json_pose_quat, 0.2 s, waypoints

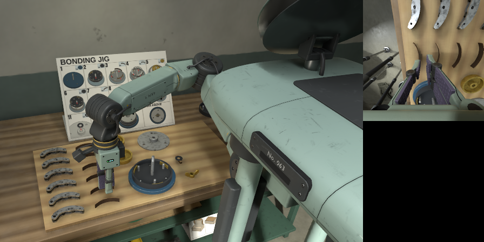R 442 330 63, 1 0 -100, 100 4 1, 14. Base. Camera -271 462 726, 77 -37 -52, -39 -92 8
{"arm": {"position": [0.442, 0.330, 0.063], "rotation": [0.003, 0.691, 0.723, 0.002], "gripper": 0.014}, "base": [0.000, 0.000, 0.000]}

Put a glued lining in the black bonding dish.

{"arm": {"position": [0.430, 0.338, 0.051], "rotation": [0.003, 0.689, 0.725, 0.002], "gripper": 0.018}}
